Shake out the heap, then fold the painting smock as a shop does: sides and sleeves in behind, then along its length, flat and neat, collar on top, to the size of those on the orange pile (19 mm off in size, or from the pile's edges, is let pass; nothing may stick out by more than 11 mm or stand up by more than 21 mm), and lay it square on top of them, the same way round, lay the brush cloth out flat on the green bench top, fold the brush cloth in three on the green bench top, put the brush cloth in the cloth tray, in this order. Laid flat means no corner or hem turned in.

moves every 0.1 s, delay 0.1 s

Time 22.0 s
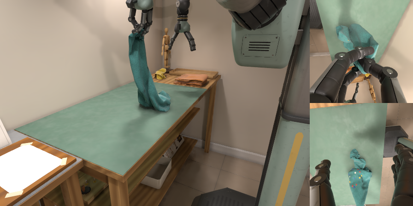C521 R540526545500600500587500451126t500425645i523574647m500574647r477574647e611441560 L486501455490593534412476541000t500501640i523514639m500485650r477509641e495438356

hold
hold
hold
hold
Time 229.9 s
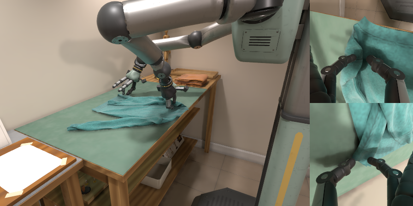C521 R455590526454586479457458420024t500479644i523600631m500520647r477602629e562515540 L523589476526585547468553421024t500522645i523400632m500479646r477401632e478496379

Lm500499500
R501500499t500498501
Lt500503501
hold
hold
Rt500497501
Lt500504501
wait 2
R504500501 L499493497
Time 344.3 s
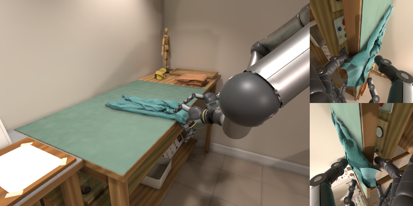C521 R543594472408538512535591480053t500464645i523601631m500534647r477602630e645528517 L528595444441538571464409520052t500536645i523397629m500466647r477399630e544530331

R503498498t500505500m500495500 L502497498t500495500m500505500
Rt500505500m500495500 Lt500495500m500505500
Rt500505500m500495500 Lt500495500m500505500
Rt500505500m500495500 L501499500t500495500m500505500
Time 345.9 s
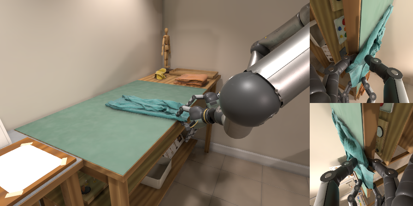C521 R544594471408538512535591480009t500485645i523601631m500511647r477602630e645527518 L529594443441538571464409520010t500515645i523397629m500487647r477399630e544530330

Rt500506500m500494500 L500499500t500495500m500507499
Rt500506500m500493499 Lt500495500m500508499
Rt500506500m500492499 Lt500495500m500508499
Rt500508499m500491498 Lt500494500m500508499
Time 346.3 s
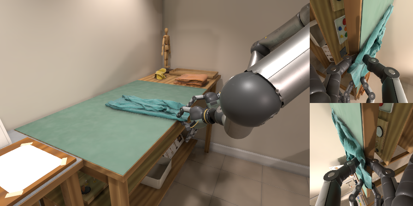C521 R544594471408538512535591480002t500489646i523601631m500509648r477602630e645527518 L529594443441539571464409520003t500510646i523397629m500490648r477399630e544530330

Rt500511495i500501499m500484493r500500499 Lt500493499m500510498
Rt500523488i500498501m500467480r500497502 Lt500494498m500510496
Rt500532480i500495504m500454466r500495505 Lt500482491i500504504m500528485r500501501
R502497499500500500500t500533478i500494505m500453463r500494505 L501497500500500500500t500472483i500506505m500542471r500504503
R505494497500500499500t500533479i500495504r500495504 L505494498500500499500t500468479i500506505m500548464r500507506
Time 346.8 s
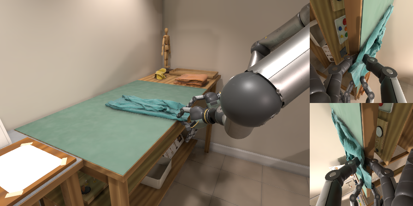C521 R544594471408538512536591480000t500490647i523597634m500508649r477597634e645527518 L529594443442539571464409520001t500509647i523398629m500490649r477399630e544530330

R508493495t500530482i500496503m500457469r500494504 L508492495i500506505m500546465r500507505
R510492494499500499500t500524487i500495503m500464478r500494504 L509491494499500499500t500474485i500506505m500540474r500506505
R511492493499500499500t500518491i500495503m500472485r500495503 L509492495499500499500t500479489i500506505m500532482r500507505
R509492494499500499500i500498502m500473485r500495503 L509492495499500499500t500483491i500507505m500528486r500507504
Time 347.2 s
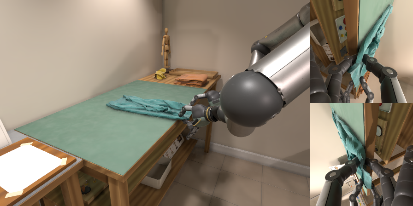C521 R547591469409540511537591479000t500490647i523590639m500508649r477590639e647526519 L531591441442540571462410521000t500509646i523405635m500491648r477406636e543529328

R511491495499500497500i500496502r500495503 L512490494499500498500
R514486494498500496500i500497501r500496502 L515486492498500496500r500505503
R515484492497500496500i500500499 L516485491498500495500r500507504
R515485492497500496500r500498501 L516484491498500495500i500501501
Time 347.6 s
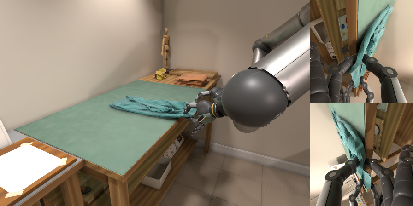C521 R551587467411544510541588477000t500490647i523584643m500508649r477585642e650524521 L536587439444544570459412523000t500509646i523411640m500491649r477413641e543527325

R515485492498500495500r500497501 L515484492497500495500r500504502
R514485491498500495500 L514485492497500495500r500502501
R514484491497500495500r500497501e503489507 L515485493498500495500
R515484491497500495500r500496501 L516485492498500495500i500499499r500501500e496490495
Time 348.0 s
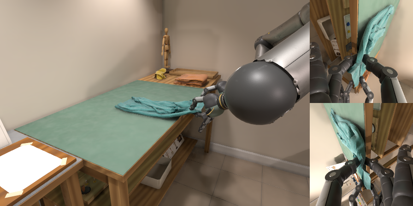C521 R558581463414551509547584474000t500490647i523583644m500508649r477581644e653521524 L543581435448551568452416526000t500509646i523412641m500491649r477419644e542524321

R514483492497500494500r500497501 L515483493497500494500
R511481493496500493500m500472485 L512481495496500493500r500501500
R508482494496500493500t500519490m500471484e505474512 L510482497496501493500t500482491m500529485r500502501
R507486496497500494500t500520490m500469483e500474510 L508486497497501494500t500481490m500531483
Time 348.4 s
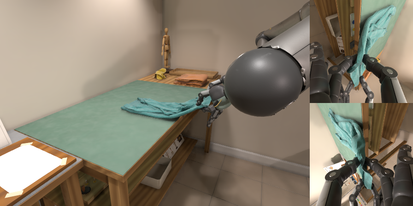C521 R563573460419559506555578470000t500490646i523583644m500508649r477578645e655514527 L549573433453559565445422530000t500509646i523415643m500491649r477421644e540518317

R506488496497499495500t500523488m500465479e496476508 L507488496497500495500t500478488m500535479
R507489496497499495500t500526485m500461474 L508489496497500495500t500474485m500539474e492488505
R507488497497500495500t500529483m500457470e485480503 L507489496497500495500t500472483m500543470
R507488498497500495500t500531480m500454465 L506489496497501495500t500469481m500546466e488487519
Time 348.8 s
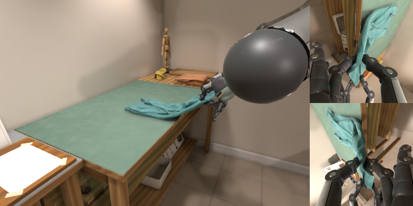C521 R565568458423564503560573467000t500491646i523583644m500508649r477577645e654504531 L551568432457564563439427533000t500509646i523416643m500491649r477422645e538512316

R506489497498500494500t500532479m500453463e473478498 L504490495497500495500t500468480m500547464
R507486496497500493500 L506486495496500494500
R508482496496500492500 L508483496495500492500e482473539
R506481498496500491500 L504482497494499492500
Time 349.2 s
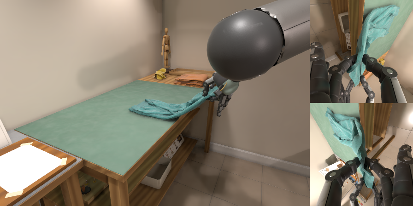C521 R568561457429570499566566464000t500491646i523583644m500508649r477577645e644495531 L554562430463570561434434536000t500508646i523416643m500491649r477422645e533505324

R502481501496501491500 L500481499494499492500e489464521
R500481501496501491500 L499480500494500492500e493461511
R499481500496500491500t500531481m500455466 L500481500495500492500t500470481m500545466
R499481499496500491500t500525486i500504497m500461475r500498501 L500481500495500492500t500476486i500497498m500539475r500502501e498470502
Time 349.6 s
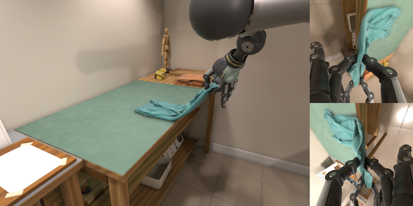C521 R569553457438578495573555459000t500491646i523583644m500508649r477577645e638483529 L554554429472579555426445540000t500508646i523416643m500491649r477422645e528490334

R499481500496500491500t500520490i500503498m500469483r500496502 L499481501495500492500t500481490i500498499m500531483r500503501e499467501
R499481500496500492500t500518491i500504497m500472485r500498501 L499480501495500491500t500482491i500497498m500530484
R499482500496500492500i500505497 L500482501496500492500t500483492i500496497m500528485r500501500
R499487500497500495500r500502499 L500487501497500495500r500498499
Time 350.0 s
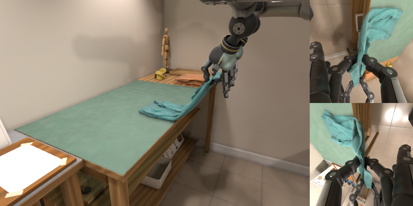C521 R569546457448585490579543456000t500491646i523582644m500509649r477575646e637474529 L554546429482585549420458544000t500508646i523416643m500490649r477425646e527478334

Ri500506496
Li500495497
hold
Rr500501500
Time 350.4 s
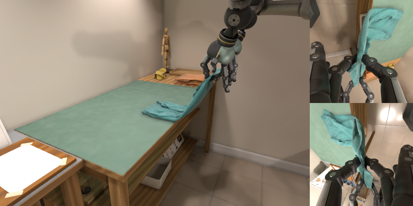C521 R569543457452587487581538455000t500491646i523585643m500509649r477576645e638472529 L554543430486587546418463545000t500508646i523416643m500490649r477423646e527475334

hold
hold
L501499499
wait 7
R502495498499500498500 L502495498500500499500e501493497
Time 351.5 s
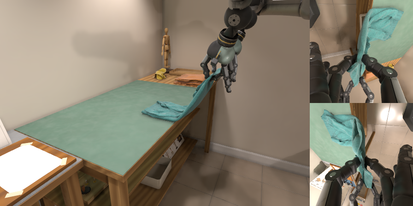C521 R569543457452587487581538455000t500491646i523584643m500509649r477578645e638472529 L554543430486587547419463545000t500508646i523412641m500490649r477423646e527476334

R503491497498500497500 L503492497499500497500
R503490496499500497500 L502491497498500497500e502486498
R501492497499500497500 L501491498498500497500
R495496501498500496500 L496495501498500496500e501494498
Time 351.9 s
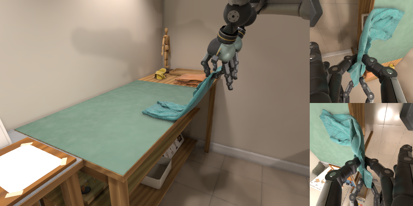C521 R569540457455588486582535455000t500491646i523584643m500509649r477578645e637470529 L554541429488588546417466545000t500508646i523412641m500490649r477423645e528471333

R491500505497500495500 L491500504498500495500
R489503507497500495500 L488503506497501495500
R489504507497500495500 L488503506497500495500
R489503505497500495500 L489501506498500495500
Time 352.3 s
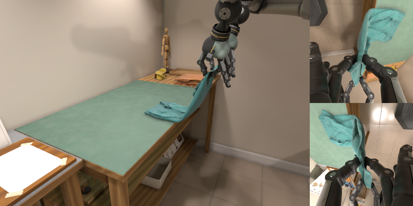C521 R566540458462591482584527453000t500491646i523584643m500509649r477578645e637471529 L551540430495591542416474547000t500508646i523412641m500490649r477423645e528470333

R489502505497500495500 L489501506498500495500
R487502507497500495500e493499497 L487502507497500494500
R486503509497500495500 L485504508496500494500
R485503509497500494500 L484504508497500494500
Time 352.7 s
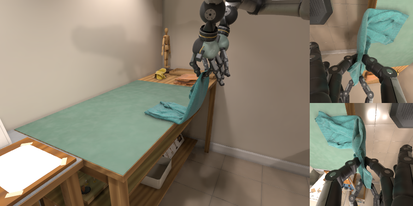C521 R561541460468592478586518452000t500491646i523584643m500509649r477578645e634471528 L546541433502592539414482547000t500508646i523412641m500490649r477423645e527471335

R485504509497500494500 L484504508497500494500
R484503509497500495500 L484503508497500495500
R486503508497500495500 L486503508497500495500
R492501505 L492501505
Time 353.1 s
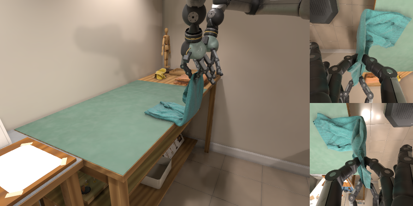C521 R554543465477594474587508452000t500491646i523584643m500509649r477578645e630472525 L539543437510594534413493548000t500508646i523412641m500490649r477423645e527472340

hold
R502499499500501500500
hold
hold
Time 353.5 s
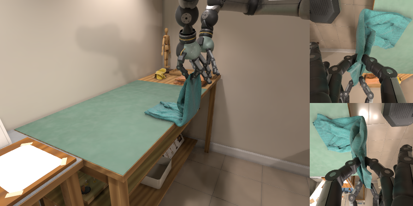C521 R551544466480594472587504452000t500491646i523584643m500509649r477578645e628472524 L535544439514594532413497548000t500508646i523412641m500490649r477423645e527472343

hold
B502500500
B509500500
B521501499
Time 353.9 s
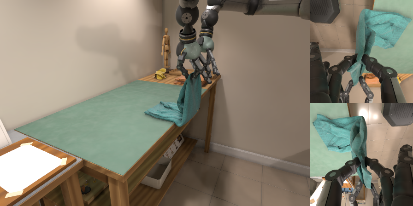C521 R551544467480594472587504451000t500491646i523584643m500509649r477578645e628472525 L535543439514594532413496548000t500508646i523412641m500490649r477423645e526472343

B532501499
B539501499
B542501499
B540502498
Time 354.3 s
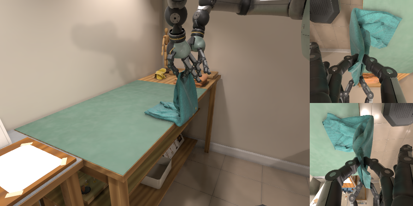C521 R539544473480594472587504451000t500491646i523584643m500509649r477578645e616472530 L524544445514594532413496548000t500508646i523412641m500490649r477423645e515472349

L504497497500500500500 B535501499
B526501499
B515501500
hold
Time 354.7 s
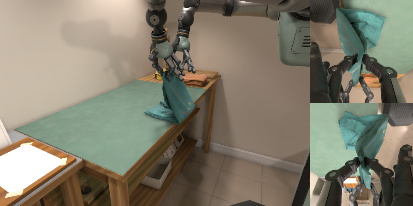C521 R526544480480594472587504451000t500491646i523584643m500509649r477578645e603472538 L511544452514594531413497549000t500508646i523412641m500490649r477423645e501472356

hold
hold
hold
hold
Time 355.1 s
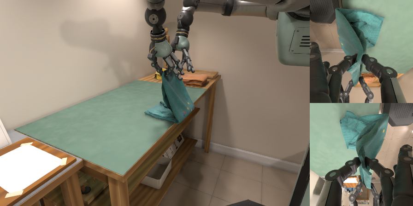C521 R526543480480594472587504451000t500491646i523584643m500509649r477578645e602472538 L510543452514594531413497549000t500508646i523412641m500490649r477423645e500472357

hold
hold
hold
hold
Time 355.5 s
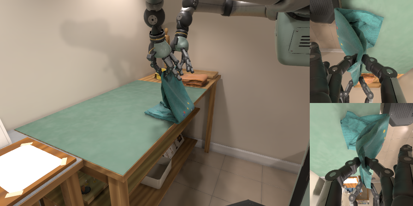C521 R525544481480594472587504451000t500491646i523584643m500509649r477578645e602472538 L509544453514594531413497549000t500508646i523412641m500490649r477423645e500472357

hold
hold
R502503498 L503503498
R505506496500500499500 L505506496500500499500
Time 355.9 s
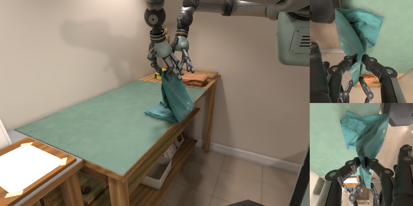C521 R525544480480594472587504451000t500491646i523584643m500509649r477578645e602472538 L509543453514594531413497549000t500508646i523412641m500490649r477423645e500472357

R507506495 L506506495
R507506495 L506505495
R506506495499499499500 L507506495499500499500
R505506495 L507506496
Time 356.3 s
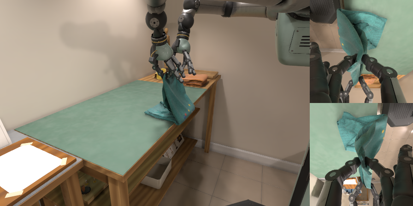C521 R527547479481594472587503451000t500491646i523584643m500509649r477578645e602474538 L511546451515594531413498549000t500508646i523412641m500490649r477423645e500474355

R505506496 L506506496
R505506496500500499500 L506506495500499499500
R506506495 L506506495
R505506495499500499500 L505506496499500499500
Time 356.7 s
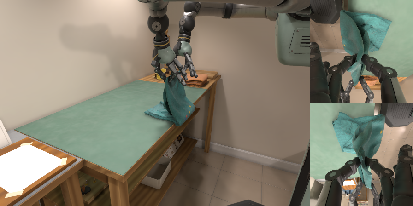C521 R529550477482594471587501452000t500491646i523584643m500509649r477578645e602475538 L514549449516594530412500548000t500508646i523412641m500490649r477423645e500476354

R500508500498500497500 L499507500498500498500
R493509505498500496500 L493509504498500496500
R490510506498500495500 L491510505498500495500
R489510505498500495500 L491509505497500495500
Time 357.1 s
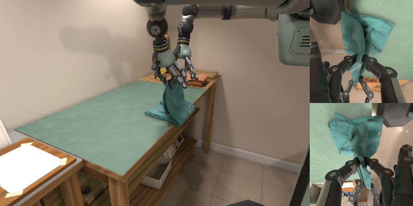C521 R528553477486594469587497452000t500491646i523584643m500509649r477578645e600477537 L513553449520594528412504548000t500508646i523412641m500490649r477423645e500477356

R490509505497500496500 L491509505497500496500
R492508505497500496500 L491509505498500496500
R492509506498500496500 L491509506498500496500
R490509505498500496500 L491509506497500495500
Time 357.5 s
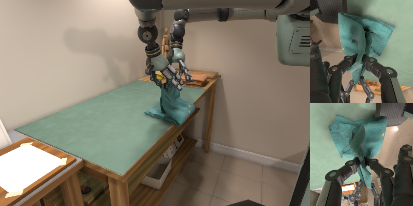C521 R524558480493593465587488452000t500491646i523584643m500509649r477578645e595479534 L509558452526593525413512548000t500508646i523412641m500490649r477423645e500479362

R490509505498501495500 L491509505497500495500
R491509505497500495500t500517492 L491510505498500496500
R493510503497500495500e483500486 L492511504498500496500e503500520
R494511503498500495500 L493511503497500495500
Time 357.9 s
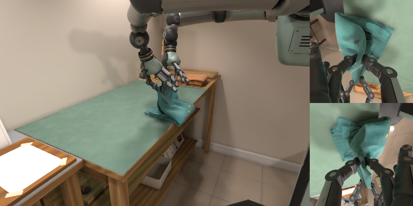C521 R519562482500592461586480453000t500491646i523584643m500509649r477578645e589481530 L504562455533592521414520547000t500508646i523412641m500490649r477423645e500481369

R495511503498500496500e483500484 L494510503497500496500
R496512503497500496500 L495512503497500496500
R495512503498500495500e482501481 L495511504498500495500
R495513503498500495500 L496513503498499495500e507504525
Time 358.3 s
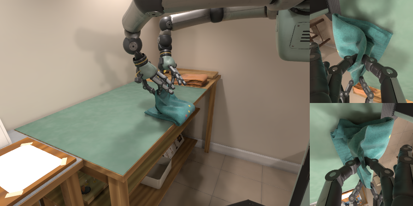C521 R516567484506590457584472454000t500491646i523584643m500509649r477578645e583480524 L501567456540590517416529546000t500508646i523412641m500490649r477423645e502480379

R493510503498500495500 L494511502497499496500
R494509503498500496500e480505475 L494509503497500496500t500482491m500531483e510500530
R498507501t500519491m500469483 L499508501t500483492m500528485
R500499501t500517492m500471485
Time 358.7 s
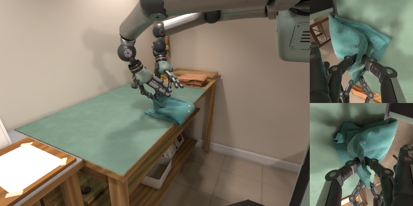C521 R514573485513588454582464455000t500491646i523584643m500509649r477578645e574481514 L499572458546588514418536545000t500508646i523412641m500490649r477423645e505482390

R502497499500500500500 L502497499
Rm500471484
hold
hold
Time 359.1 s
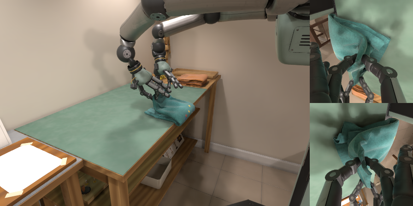C521 R513573485514588454581463455000t500491646i523584643m500509649r477578645e574481514 L498573458547587513419537544000t500508646i523412641m500490649r477423645e506481390

hold
L502500499
hold
hold
hold
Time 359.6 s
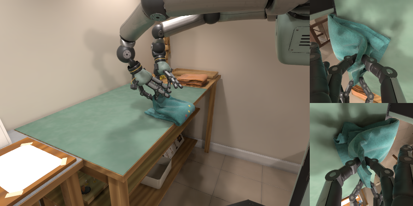C521 R513573485514588454581463455000t500491646i523584643m500509649r477578645e574482514 L498573458547587513419538544000t500508646i523412641m500490649r477423645e506482391

R507494497501500502500 L506494497502500502500
R511487494503500505500 L511487495503500505500
R513483493504500507500 L512483493504500507500
R512483493503500507500 L512483493504500507500
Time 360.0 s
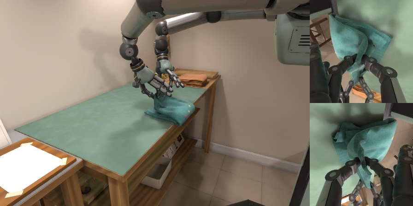C521 R515570484510589456583469454000t500491646i523584643m500509649r477578645e578480519 L501570457543589515417532546000t500508646i523412641m500490649r477423645e503480384

R510483494503500507500 L510483494504500506500
R510484494503500507500 L510484494504500506500
R513486493503500506500 L512486492503500506500
R516487491503500506500 L515487491503500506500
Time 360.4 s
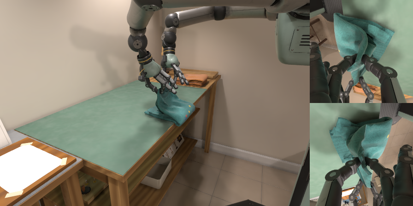C521 R520563482500592461586480453000t500491646i523584643m500509649r477578645e588477529 L505563454534592521414521547000t500508646i523412641m500490649r477423645e500477371

R517487491503500506500 L517487491503500506500
R517488491503500506500 L517487490504500506500
R517488490503500506500 L516488490503500505500
R517489490503500505500e513493508 L516489491503501505500
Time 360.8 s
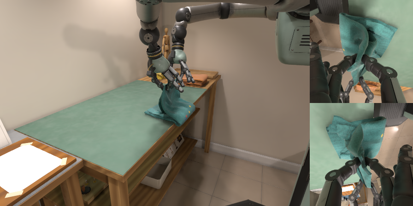C521 R527558478491594466587491452000t500491646i523584643m500509649r477578645e597475535 L511558450525593526413510548000t500508646i523412641m500490649r477423645e500475360

R516489491503500505500 L517488492503501506500
R516488491503500505500 L517488491503500506500
R517492491502500505500 L517492491503500504500e501495488
R518498491502500504500 L518498490502500503500
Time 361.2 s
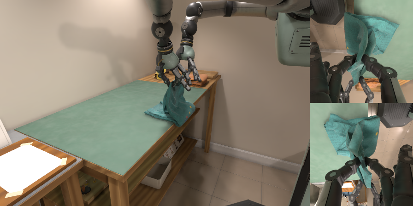C521 R532554474484594470587499451000t500491646i523584643m500509649r477578645e603473538 L517554447517594529412501548000t500508646i523412641m500490649r477423645e500474353

R518501490502500503500 L518501490501500503500
R518502490501500502500 L518502490501500503500
R519502490501499502500 L518501491502500503500
R519501490502500503500 L519500491502500503500
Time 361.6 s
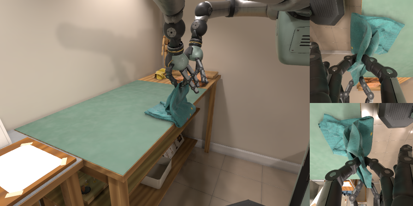C521 R541554470479594473587505451000t500491646i523584643m500509649r477578645e607473540 L526554442512594532412495548000t500508646i523412641m500490649r477423645e500473349

R519500490502500503500 L519500490502500503500
R518501490501500503500 L517500490
R510504494 L510503494
R502507499500500500500 L503507499
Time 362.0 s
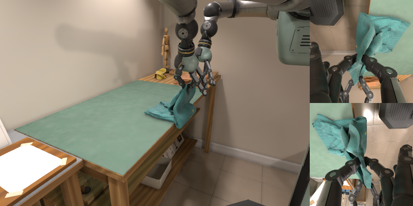C521 R548555466475593475587510452000t500491646i523584643m500509649r477578645e609474542 L533554439509593535413491548000t500508646i523412641m500490649r477423645e501474346

R499509501500500499500 L499509500
R499510501500500499500 L499509500499500499500
R499509500499500499500 L500509500
R500508500499500499500 L500508500
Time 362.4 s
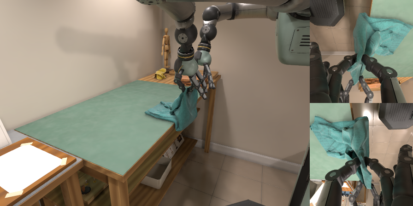C521 R548559466476594474587509452000t500491646i523584643m500509649r477578645e609477541 L533559439510594534413492548000t500508646i523412641m500490649r477423645e501477347

R500509501 L500508500500500499500
R499509501500500499500 L499508500
R495504503499500497500 L495505502498500498500
R491499505498500496500e497501499 L491501505498500496500e499496507
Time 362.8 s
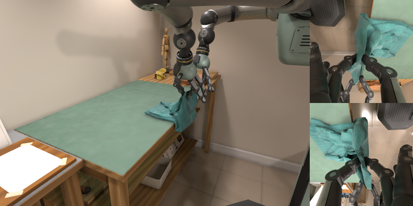C521 R547563467477594474587507452000t500491646i523584643m500509649r477578645e608479541 L532562439511594533413493548000t500508646i523412641m500490649r477423645e500479347

R489497506498500496500e494495498 L489498506498500495500
R489497506498500496500 L489497506498500496500
R489497506497500496500 L489497506497500496500
R489497506497500496500 L489497506497500496500
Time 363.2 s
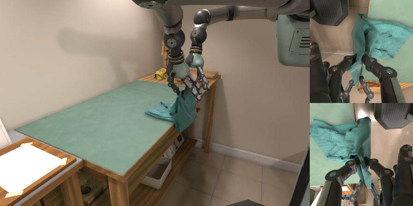C521 R542563470484594470587499451000t500491646i523584643m500509649r477578645e606478540 L527562442518594530412501548000t500508646i523412641m500490649r477423645e500478350

R490497506498500495500 L490497506498500496500
R491498504498500496500 L491498506498500496500
R494498502 L494499504
hold
